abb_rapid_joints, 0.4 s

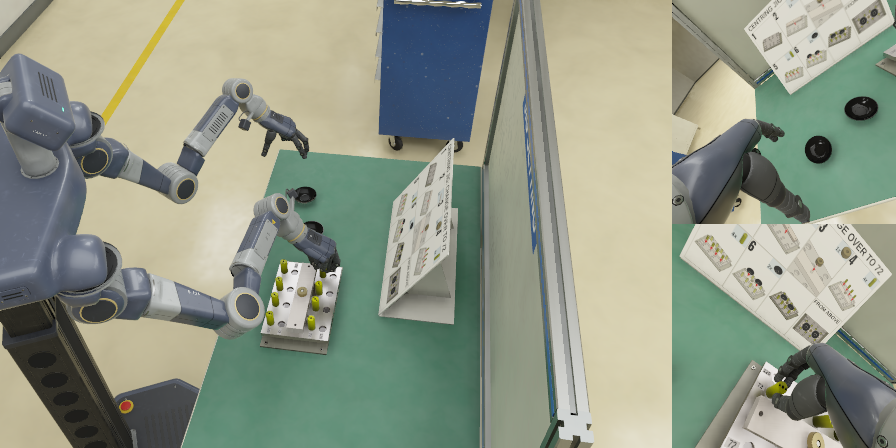R joints -4 55 -68 62 13 -87 86, 578 15 68, 0 -1 -100, 90 -44 0, 13, tips 15 33 125, 24 61 126, 6 61 125, -10 42 57, -22 41 52. L joints 26 45 8 71 23 -91 -47, 580 391 151, 0 0 -100, -94 34 0, 96, tips 15 12 123, 23 -106 124, 6 -106 125, -10 -40 66, -21 -39 60. Torso joints 669. Base. Camera 292 -1068 1394, 20 66 -72, 95 -31 -2
T_ROB_R: MoveAbsJ [-3.7,55.4,-68.1,61.9,12.7,-87.2,85.7], vmax, fine, tool0;
T_ROB_R: g_MoveTo 13.1;
T_ROB_R: Set_thumb [14.7,32.7,124.9];
T_ROB_R: Set_index [23.9,61.0,126.4];
T_ROB_R: Set_middle [6.3,60.5,125.4];
T_ROB_R: Set_ring [-9.8,42.1,57.0];
T_ROB_R: Set_little [-21.7,41.3,51.9];
T_ROB_L: MoveAbsJ [26.0,44.8,7.5,71.0,23.2,-91.1,-46.7], vmax, fine, tool0;
T_ROB_L: g_MoveTo 96.0;
T_ROB_L: Set_thumb [15.1,12.3,123.0];
T_ROB_L: Set_index [23.2,-105.6,124.3];
T_ROB_L: Set_middle [6.0,-106.2,125.3];
T_ROB_L: Set_ring [-9.7,-39.7,66.5];
T_ROB_L: Set_little [-21.0,-38.9,60.1];
Set_torso [669.3];
Set_base [0.0,0.0,0.0];

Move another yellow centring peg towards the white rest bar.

T_ROB_R: MoveAbsJ [-3.4,56.5,-67.2,63.8,13.3,-89.5,84.8], vmax, fine, tool0;
T_ROB_R: g_MoveTo 28.7;
T_ROB_R: Set_thumb [14.7,24.4,124.8];
T_ROB_R: Set_index [23.8,69.1,126.0];
T_ROB_R: Set_middle [6.3,68.5,125.2];
T_ROB_R: Set_ring [-9.8,42.1,59.0];
T_ROB_R: Set_little [-21.2,40.3,54.4];
T_ROB_L: MoveAbsJ [26.0,44.8,7.5,71.1,23.2,-91.1,-46.7], vmax, fine, tool0;
T_ROB_L: Set_thumb [15.0,12.0,123.1];
T_ROB_L: Set_index [22.6,-105.7,124.2];
T_ROB_L: Set_middle [5.5,-106.2,125.3];
T_ROB_L: Set_ring [-9.8,-39.8,66.2];
T_ROB_L: Set_little [-21.4,-39.1,60.7];
Set_base [0.1,0.0,0.0];
